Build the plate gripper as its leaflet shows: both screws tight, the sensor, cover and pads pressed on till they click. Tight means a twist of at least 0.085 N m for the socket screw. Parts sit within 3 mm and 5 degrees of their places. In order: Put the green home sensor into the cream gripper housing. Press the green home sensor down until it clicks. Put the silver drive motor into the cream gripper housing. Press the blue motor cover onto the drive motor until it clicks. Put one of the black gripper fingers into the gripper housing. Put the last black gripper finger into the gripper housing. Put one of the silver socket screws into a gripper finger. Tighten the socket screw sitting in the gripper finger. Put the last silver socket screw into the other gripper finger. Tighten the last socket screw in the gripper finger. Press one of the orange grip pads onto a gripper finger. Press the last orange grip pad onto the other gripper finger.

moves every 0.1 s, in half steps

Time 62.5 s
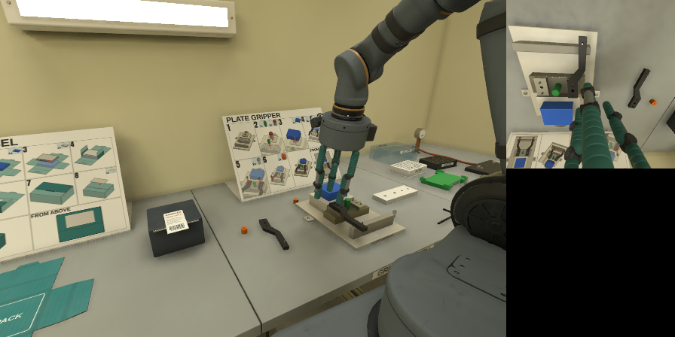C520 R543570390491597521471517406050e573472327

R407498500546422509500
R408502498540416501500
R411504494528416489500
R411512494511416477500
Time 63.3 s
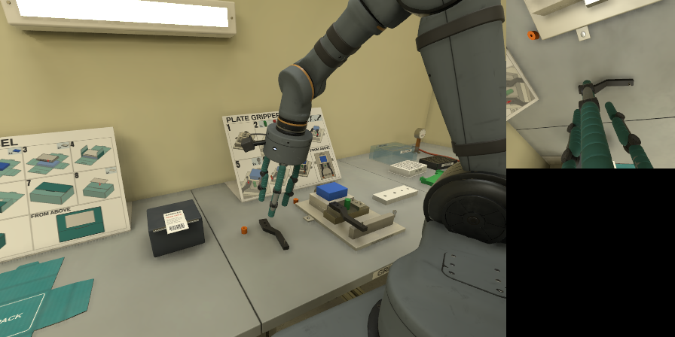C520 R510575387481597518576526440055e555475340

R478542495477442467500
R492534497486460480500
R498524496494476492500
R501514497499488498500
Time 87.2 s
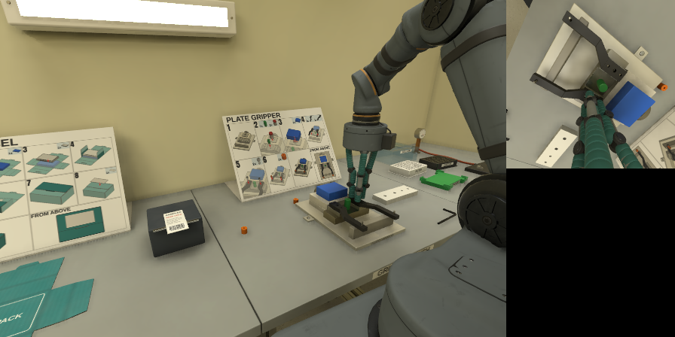C520 R569579403500600500402500478016e576481350

R502496499500400500500
R501496497500380500500
R500498500498380501500
R500500500498378501500
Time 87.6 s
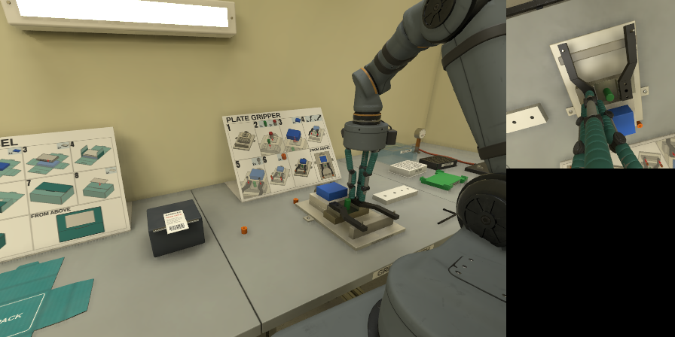C520 R570578402500600500448500415016e576480350

R500500500500378500500
R500500500501378502500
R500500500498378501500e505506496
R501500502498380501500
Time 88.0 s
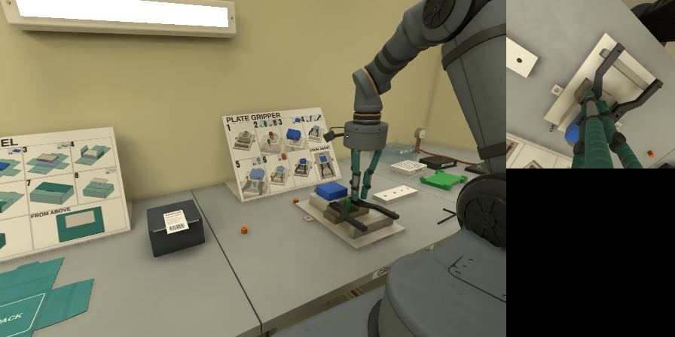C520 R570578403500600500525500403016e576481349

R500500500500380500500
R500500500501380502500
R499500498498380501500
R500500500498380501500
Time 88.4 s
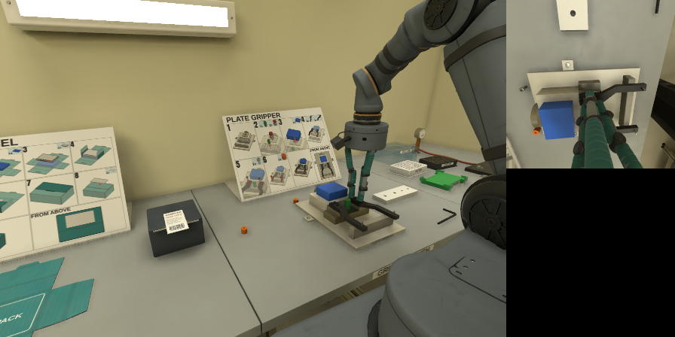C520 R570578402500600500595500469016e577481349

R501500502500380500500
R500500500500378500500
R500500500500378500500
R500500500498378501500e504506498
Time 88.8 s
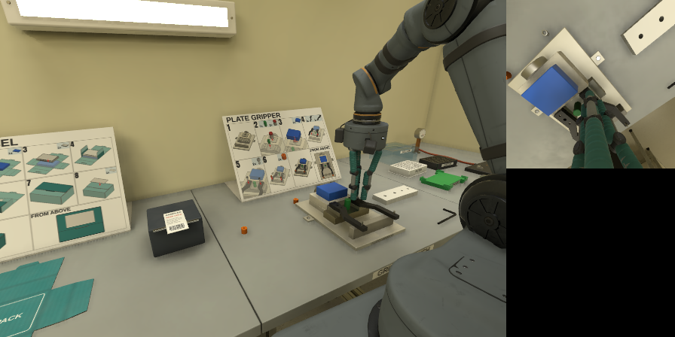C520 R570578403500600500584500555016e576480349

R500500500498378501500
R502500499500380500500
R500500500500380500500
R500500500500378500500
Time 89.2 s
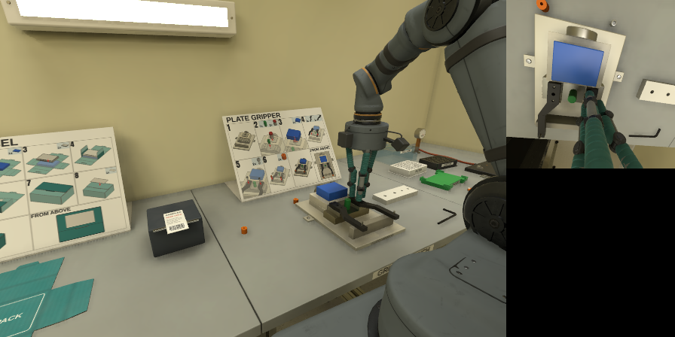C520 R570578403500600500520500598016e577481349

R500500500500378500500
R500502500500380500500
R500504500500388500485
R500504500499428498500
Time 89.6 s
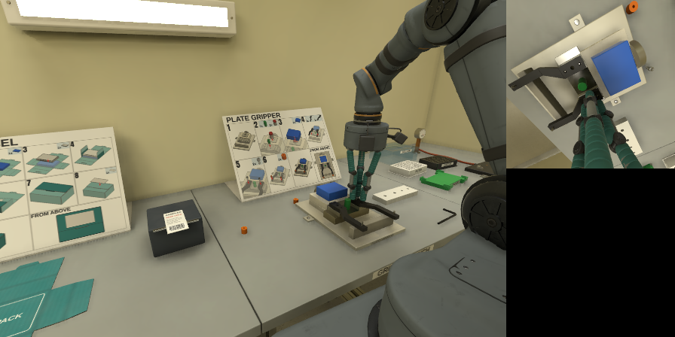C520 R570579402500600500429499571015e577481349

R500502500499474498500
R500500500500496500500
hold
hold
